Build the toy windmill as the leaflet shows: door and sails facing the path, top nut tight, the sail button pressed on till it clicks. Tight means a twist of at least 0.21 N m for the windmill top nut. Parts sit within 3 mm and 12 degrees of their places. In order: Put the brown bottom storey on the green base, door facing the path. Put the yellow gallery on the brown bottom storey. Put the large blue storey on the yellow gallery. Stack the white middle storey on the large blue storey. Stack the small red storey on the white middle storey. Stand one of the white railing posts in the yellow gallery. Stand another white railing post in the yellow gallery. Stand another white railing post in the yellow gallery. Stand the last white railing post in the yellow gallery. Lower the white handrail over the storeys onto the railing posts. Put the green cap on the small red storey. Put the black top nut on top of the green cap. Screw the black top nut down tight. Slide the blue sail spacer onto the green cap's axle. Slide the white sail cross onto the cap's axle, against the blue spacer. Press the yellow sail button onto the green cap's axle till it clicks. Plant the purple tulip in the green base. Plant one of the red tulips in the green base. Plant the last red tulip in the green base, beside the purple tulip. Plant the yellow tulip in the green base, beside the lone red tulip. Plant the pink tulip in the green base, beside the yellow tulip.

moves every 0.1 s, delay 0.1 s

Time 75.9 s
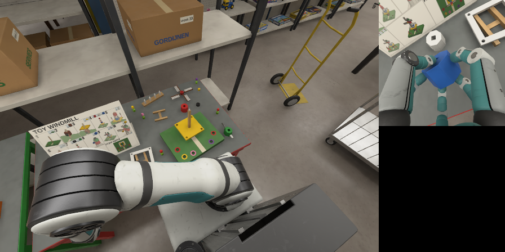C556 R401695296472566569539574445041t500470647i535488646m515523646r484523646l463488646e462560266

R503524501508493514500
R502521501505492512500
R502517501503494508500i488502496m500489496r499491497
R503515501502497504500
R502510500
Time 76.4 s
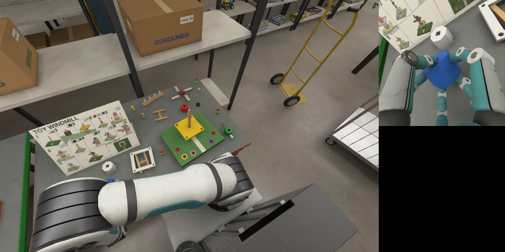C556 R402706297452550572528586459041t500470647i535488646m516523646r484523646l463488646e454574259

R501503500500499500500
hold
R501499501
hold
R501501500
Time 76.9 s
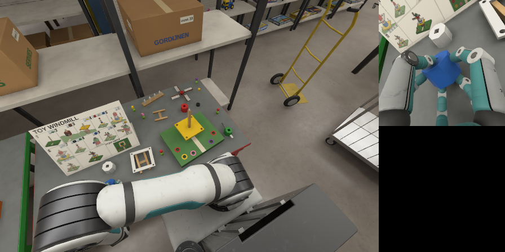C556 R402708296451550571529587459042t500470647i535488646m516523646r484523646l463488646e453577258

R500502500
R500503500m501489497
R501504500
R502504500
R502503501
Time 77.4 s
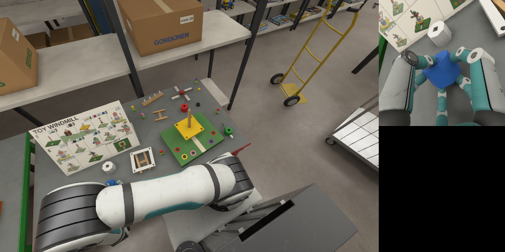C556 R402710296451550571529587459042t500470647i535488646m516523646r484523646l463488646e452579258

R501501501
R500501500
hold
R501501500m500490497r498492498l513503496
hold
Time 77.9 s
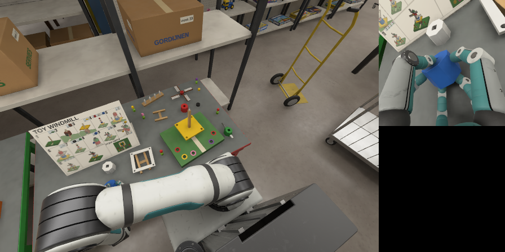C556 R402711296451550571529587459042t500470647i535488646m516523646r484523646l463488646e451580258

R501499500
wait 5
R501498501t500509497i489501497m499493498r500494499l511503497
R500498501t500504499i495501499m500496499r500497500l505501499
R500496501t500499500i501500500m501500500r500500499l500499500
R501494500t500500499i499500500m500499500r500499500l501500500
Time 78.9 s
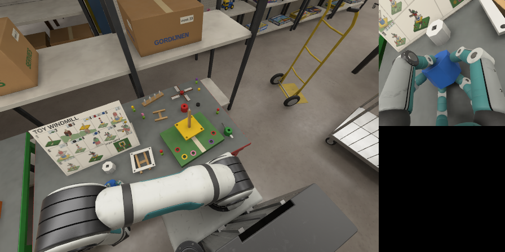C556 R402711296451550571529587459042t500470647i536488646m516523647r484524646l463488646e451580258

R502494500i500500499m501500500r499500500l500500499
R502495500t500501500i499500500m500499500l501500500
R501496500t500499500i501500500m501500500r498500500l499500500
R501496500t500498500i501499500m502501499r498501499l499499500
R502496499t500494499i505498499m505505499r495505499l495498499
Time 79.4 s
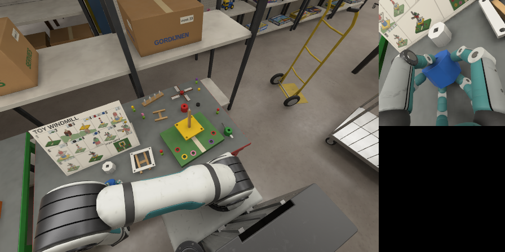C556 R402709296451550571529587459045t500468647i537487647m517524647r483525646l462487646e452578258

R502495499t500496500i501500500r496504500l498499500
R502495498t500495500i503499500m505506500r496505500l496499500
R503496497i503499500m504505500r497504500l496499500
R504498495t500494500i507498500m504506500r496506500l493498500
R505498494t500492500i509498500m505507500r495507500l491498500
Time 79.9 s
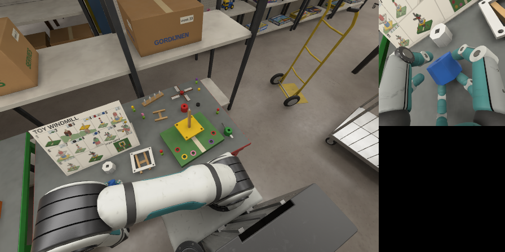C556 R402707295451550571529587459061t500461647i541486646m523531646r478531646l457486646e454576258

R507499492t500490500i511497500m506508500r494508500l490497500
R507499492t500489500i511497500m507509500r493509500l489497500
R505499495t500489500i511497500m507509500r493509500l489496500
Rt500489500i511497500m507510500r493510500l489496500
Rt500489500i511496500m507510500r493510500l489496500
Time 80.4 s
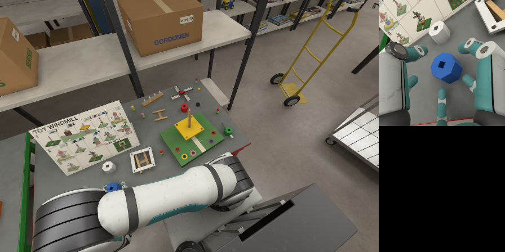C556 R405707292451550571529587459090t500446647i556482646m531543646r469543646l443481646e455575255

Rt500491500i509497500m505508500r494508500l491497500
Rt500495500i504498500m503505500l495499500
Ri501500500l499500500
R501495500499500500500i499501500l502501500
R501488499497500499500i498501500
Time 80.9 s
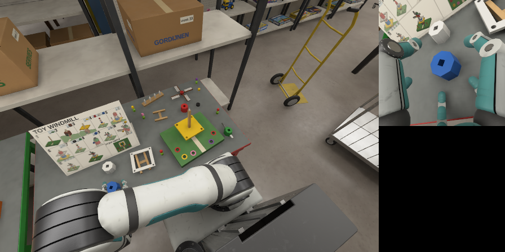C556 R405707291451550571529587459115t500434647i567478647m538553646r461553646l432478646e455575254

R500483501493500495500i497501500l503501500
R498484505487500491500i497501500l503501500
R495486509482501488500l503501500
R494486510480501486500l503501500
R494486509480500486500
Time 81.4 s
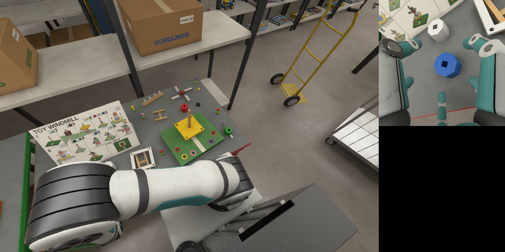C556 R404700293458567561538574444116t500434647i564480647m538553646r461553646l435479646e461561264

R495488508482500488500
R496491507486500491500
R497493505490500494500
R499496502494500496500
hold
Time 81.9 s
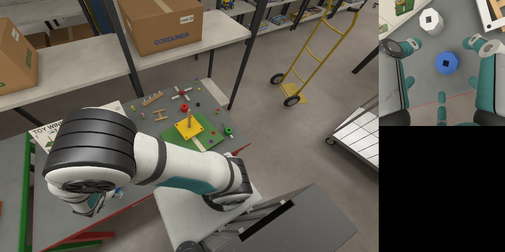C556 R402695296474589538550546426116t500434647i563480647m538553646r461553646l437480646e469551277

hold
hold
Rt500499501i502499500m501501501r499501501l497499501
Rt500493502i515495500m505506502r496506502l489496500
Rt500488501i530490495m509512501r491512501l468490494
Rt500483500i540487487m511514500r490514500l458486485
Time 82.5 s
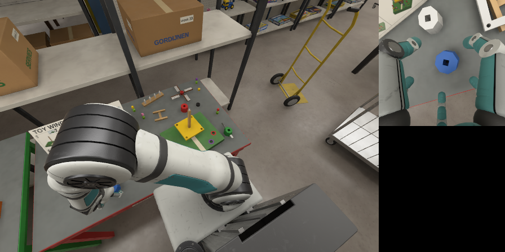C556 R402695296475590536551544426122t500431648i568478647m540556647r459556647l433478647e469551278

Rt500485499i534489483m509513499r491513499l470490488
Rt500489499l484495490
Rt500494498m502503499l493498495
Rt500498499l494498495
hold
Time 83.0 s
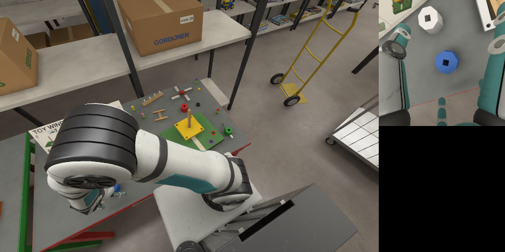C556 R402695296475590536551544426158t500411647i611464631m552573647r447573647l392465633e469551278

Rt500505500m499498500r502497500l497499498
R501498501499501500500t500508500m496495500r504494500
R501498501497502500500t500510500m495492500r505492500
R501499501496504499500t500510500m494492500r506492500
R501500501496505499500t500508500m494492500r506492500
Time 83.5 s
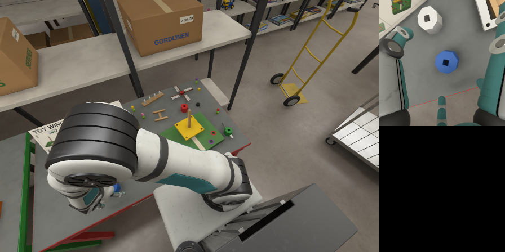C556 R402695296476591534549542424149t500418647i612464630m548567647r451567647l388463630e469550279

R501501502495506499500t500506500m494492500r506492500
R501501502494507498500t500505500m494491500r506492500
R501500502494507498500t500506500m494491500r506491500
R501501502494507498500t500506500m494491500r506491500
R502502502494507498500t500507500m493491500r506491500
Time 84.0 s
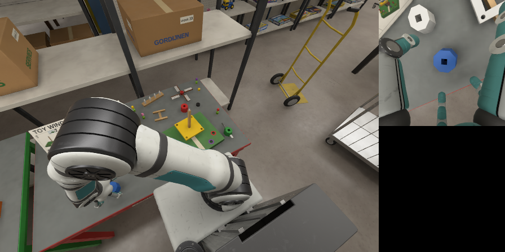C556 R402696297482594528541533415120t500430647i612464630m539554647r461554647l389464631e469551281

R502502502494507498500t500508500m493491500r507491500
R501501502494507498500t500508500m493491500r507491500
R501501502494507498500t500508500m497496500r503496500
R501502502493507497500t500508500m498497500r503497500
R502501502493507497500t500504500
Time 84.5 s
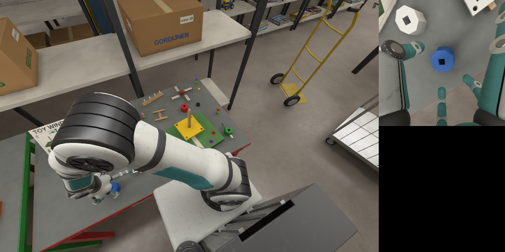C556 R402697297489598519530521407091t500442647i612464630m530541647r470541647l389464631e467552284

R501500501493507497500t500505500
R501498502493507497500t500502500
R501496502492506497500t500504499i499500501m497496499r502496499l499500499
R501495501493505497500t500502500i501500499m499499500r500499500
R501496501494504497500t500502500m499499500r500499500
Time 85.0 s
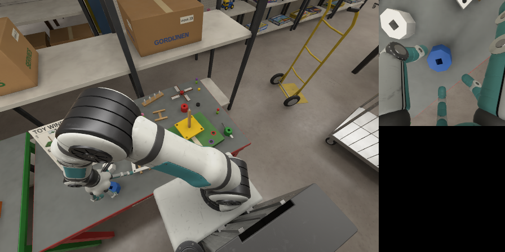C556 R402697298497600506518507402083t500449647i612464630m529540647r472539647l389464631e466553289

R501501501495503498500m501501500r499501500l497499497
R501508500t500501500
R502511500
R502509500
R501505500
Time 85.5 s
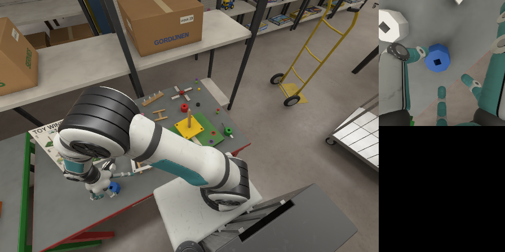C556 R403700298500600499514499401082t500451647i613464629m529539647r471539647l388464630e464555291

R501502500
hold
hold
R502508499
R502518498501499500500
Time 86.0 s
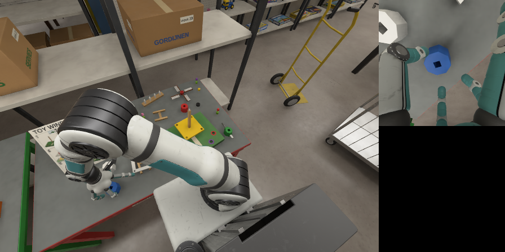C556 R403701298500600499514499401082t500451647i613464629m529539647r471539647l388464630e463556291

R502520499
R501517500
R501514500
R500511500
hold
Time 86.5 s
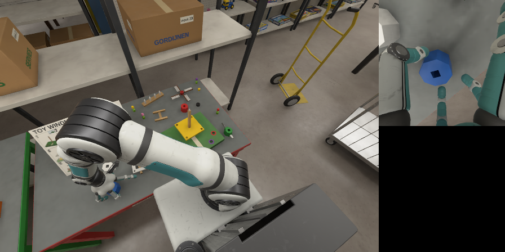C556 R403711298500600500515500401082t500451647i613464629m529539647r471539647l388464630e458562291

R501500500
R502499499t500502500m499499500r501499500l499500499
Rt500505500m497496500r503496500
Rt500508500m495493500r505493500
R501499500t500510500m494491500r507491500l498499498
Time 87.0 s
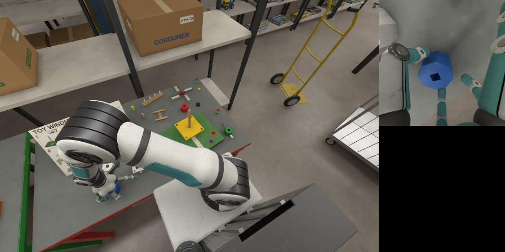C556 R403713298500600500515500401079t500453647i613464629m528538647r472538647l389464631e457564291

Rt500503499i499500501m499498499r502498499l498499498
Rt500507498i497501503m496495498r504495498l500499500
Rt500512496i494501505m494492497r506492497l504501503
Rt500514496i494502505m493490497r507490497l507502506
Rt500511497i494502505r506489497l506502505
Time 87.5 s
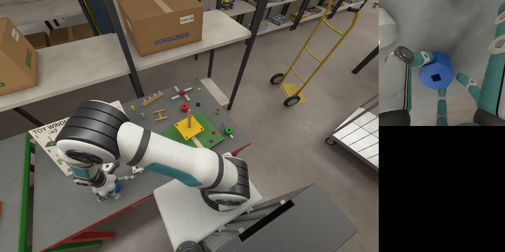C556 R403713298500600500515500401059t500463645i610464631m521529645r478532646l390464632e457564291

Rt500510497i494502505m497496499r507486496l506502505
Rt500511497i494502505l506502505
Rt500511496i494502504m497497499r506486496l505502504
Ri494502504l503501502
R501498500i493502504
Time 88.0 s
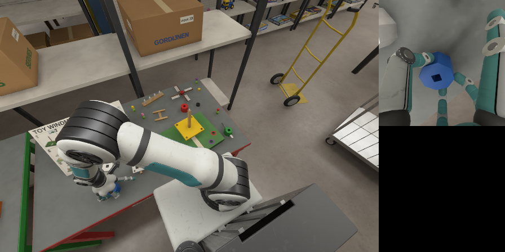C556 R403713298500600500515500401054t500464646i601467639m518525644r479532646l399467639e457564292

R501493500i493502504m497498499
R501485500
R502475500i495501502r506486495
R504466502500503500500
R512456511500510500500t500510496i497501501
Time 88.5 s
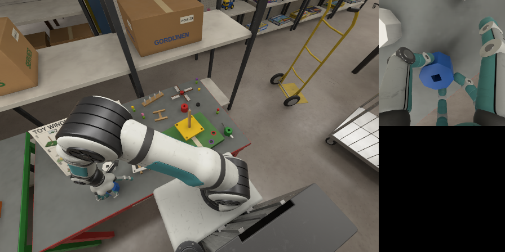C556 R403707298500600500515500401054t500464646i592470644m518525644r478532647l403468642e461560291

R522451521500517499500
R530455529500522499500
R536462534500524498500
R539467537500524497500
R540468538501525498500
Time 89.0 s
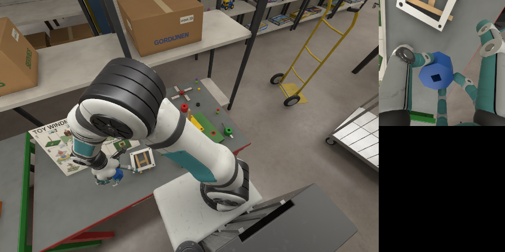C556 R415684310501600500483500402054t500464646i589471645m517525644r478532646l403468642e479543295

R541469538501526498500
R541470538501526498500
R541472539502526498500
R542473540502527499500
R545472540502527499500
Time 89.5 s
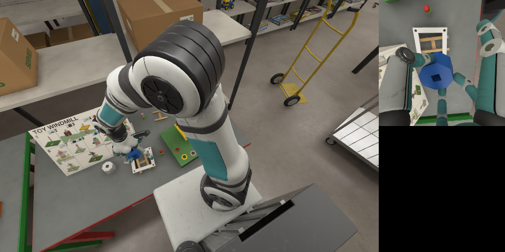C556 R437668331504600500439502421054t500464646i589471645m517525644r478532646l403468642e499534298

R546470540502528499500t500511496m497498499r506485495
R545470538502529499500
R545472536502529499500
R544473535503529499500
R543473535503529500500
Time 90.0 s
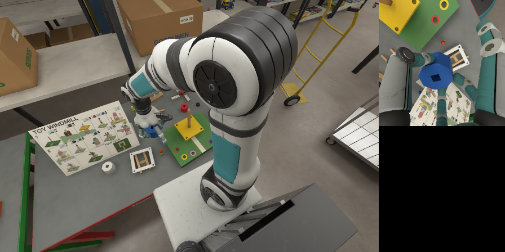C556 R460652351504600500407504463054t500464646i589471645m517525644r477531646l403468642e516529294

R542474534503528500500m499499499r506486495
R543476533503528500500
R542479533502529500500
R540482532502529501500
R537488529501529501500
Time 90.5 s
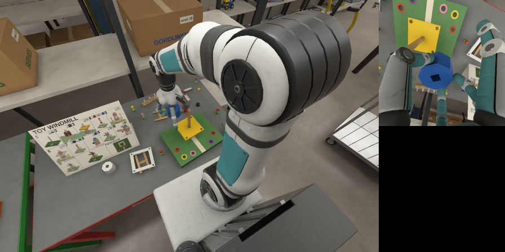C556 R483639370503600502401503517054t500464646i589471645m517525644r477531646l403468642e524528290

R533495524500528502500
R525501516499524502500
R516505509498518502500r507486495
R508510504499510501500
R503513502
